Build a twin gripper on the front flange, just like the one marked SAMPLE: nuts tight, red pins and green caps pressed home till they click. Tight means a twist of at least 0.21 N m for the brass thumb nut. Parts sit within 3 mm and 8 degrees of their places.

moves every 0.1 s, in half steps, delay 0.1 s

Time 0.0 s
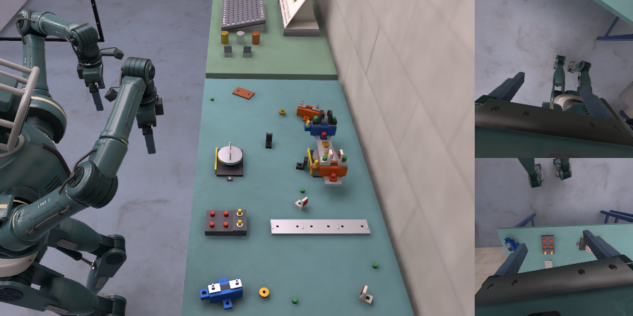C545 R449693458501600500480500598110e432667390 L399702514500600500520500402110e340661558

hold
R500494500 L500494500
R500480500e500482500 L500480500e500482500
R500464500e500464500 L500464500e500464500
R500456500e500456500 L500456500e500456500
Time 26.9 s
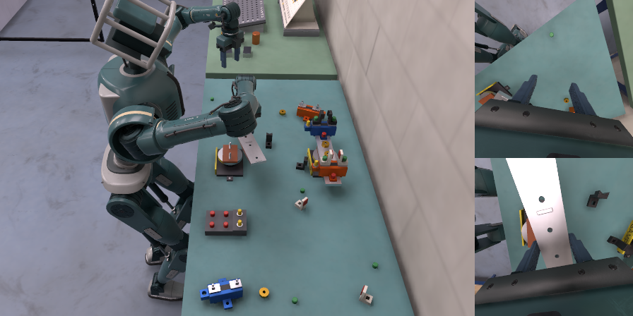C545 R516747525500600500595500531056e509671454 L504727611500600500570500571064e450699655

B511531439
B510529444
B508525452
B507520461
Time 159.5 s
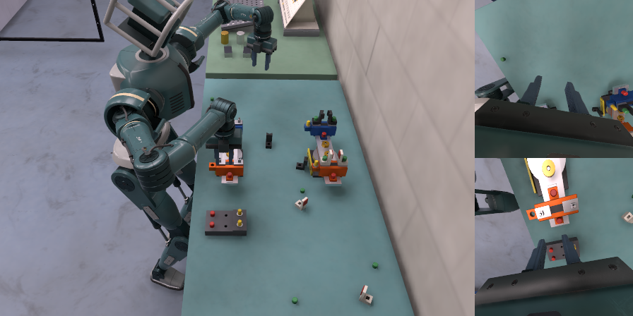C545 R499739476501600500600499502032e456683413 L533727605500600500587500451047e492696664

R473538384
R477544394
R479554408
R487566436
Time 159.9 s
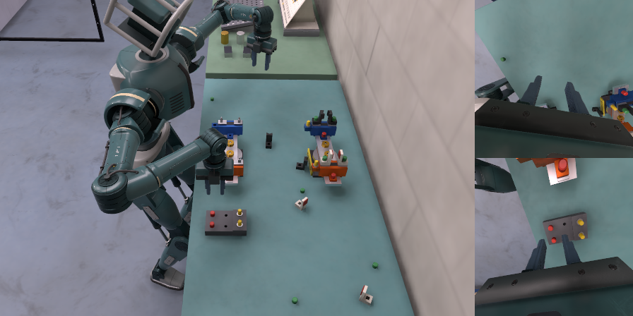C545 R492749448501600501600499502032e428696406 L533727606500600500587500451047e492697664

R492574464
R496564484
R498544494
R500522498
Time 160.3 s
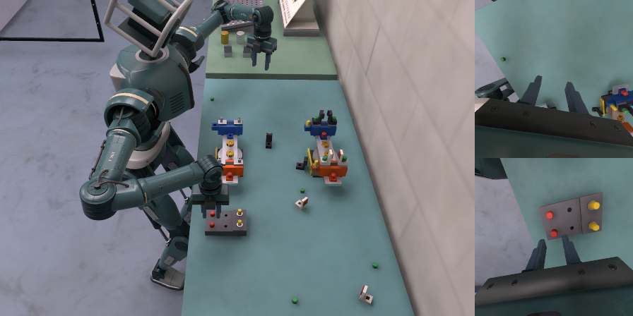C545 R491762441500600500600500502032e425699406 L533727606500600500587500451047e492697664

hold
hold
hold
R500510502
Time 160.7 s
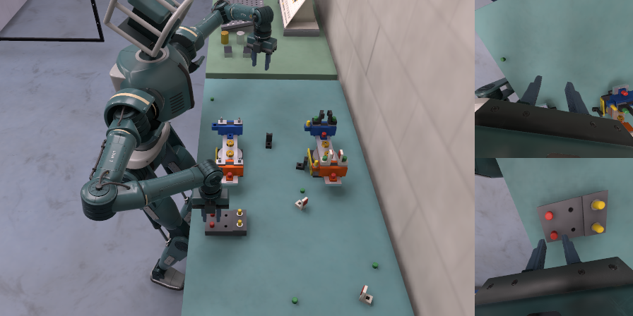C545 R491765441500600500600500502032e425699406 L533727606500600500587500451047e492697664

R500522502500498500500
R500530500
R500530500
R500524500
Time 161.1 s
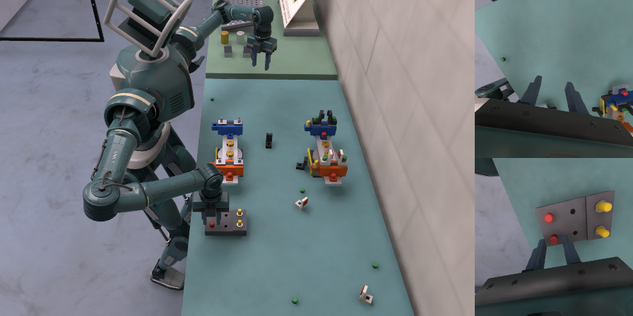C545 R491770441500600500600500502032e426700406 L533727606500600500587500451047e492697664

R500518500
R500512500
hold
hold
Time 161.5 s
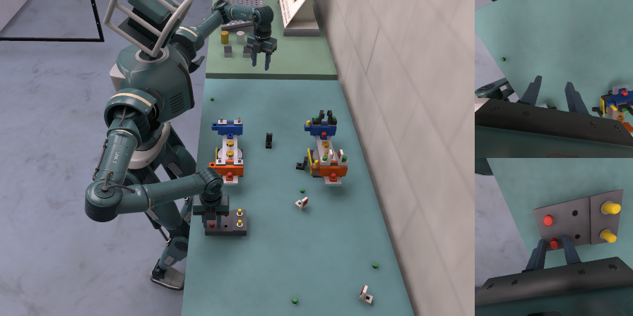C545 R491773441500600500600500502032e427700406 L533727606500600500587500451047e492697664

hold
R500498500500500500468
hold
hold
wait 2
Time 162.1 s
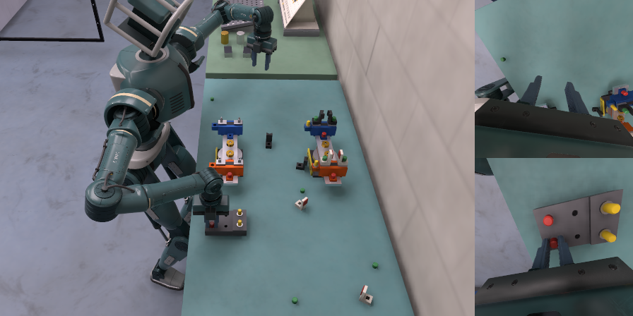C545 R491773441500600500600500502016e427700406 L533727606500600500587500451047e492697664

hold
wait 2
R500484500
R502464500
R502440500
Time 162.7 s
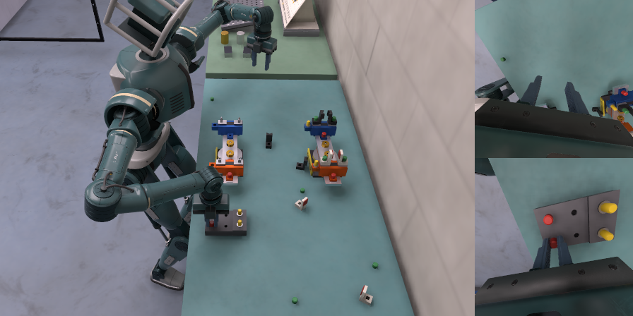C545 R491770441500600500600500502015e426700406 L533727606500600500587500451047e492697664

R500420500
R500412506
R502412514
R506414532e524472500
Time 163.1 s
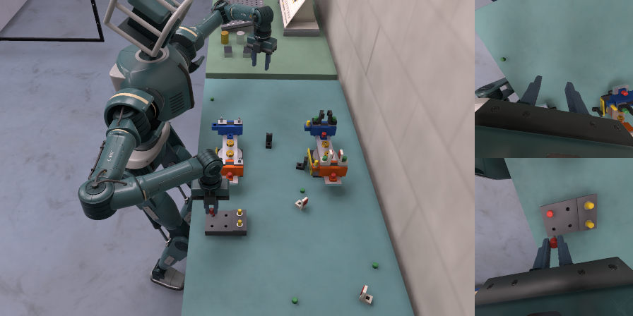C545 R491753442501600500600499502015e424699406 L533727606500600500587500451047e492697664

R510422554e546458502
R513438580
R513462600
R515482614
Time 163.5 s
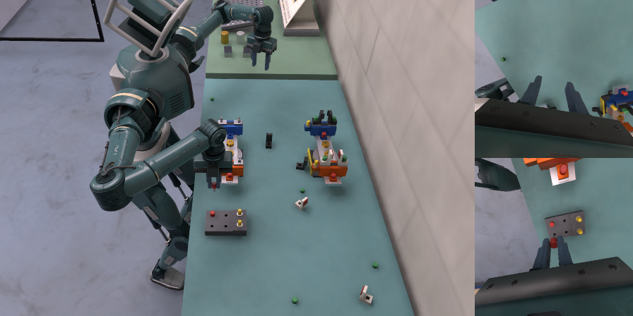C545 R493737456500600499600500502015e434690407 L533727606500600500587500451047e492696664

R515494622
R517500624e614450549
R517502626e615450565
R517502624502502500500e611458577
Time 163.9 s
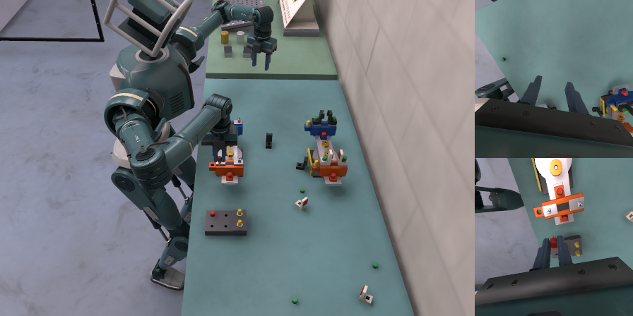C545 R496736483500600499600500503015e458680415 L533727606500600500587500451047e492697664

R517502626e607464589
R517502626e597472599
R517502624e583476605
R517504624
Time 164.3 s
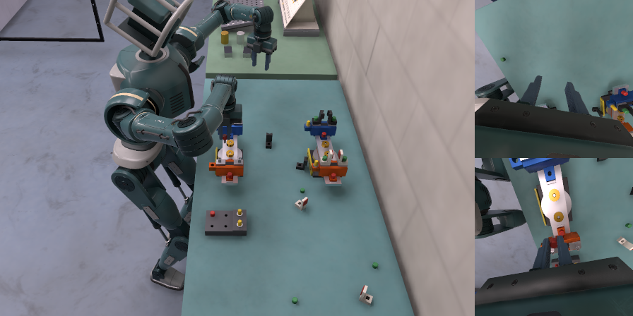C545 R499736510500600499600500502015e482671435 L533727606500600500587500451047e492696664

R517508620
R513526598
R511544574
R508556546
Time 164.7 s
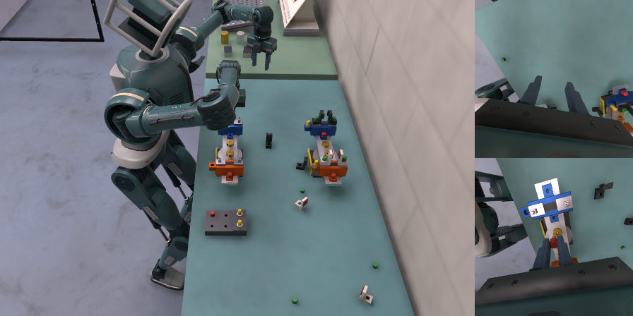C545 R502740534500600499600501502015e496669458 L533727606500600500587500451047e492697664

R506560522502500498500
R504550508
R502538502
R500520500
